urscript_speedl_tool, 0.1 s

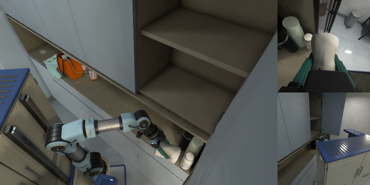R 144 840 350, 55 79 -26, -36 -6 -93, 49. Camera 1113, 0 75 67, 100 0 0

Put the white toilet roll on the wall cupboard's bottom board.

speedl(in_tool([0.146, 0.059, -0.169, 0.08, 0.03, -0.20]), a=5)
rq_move(111)
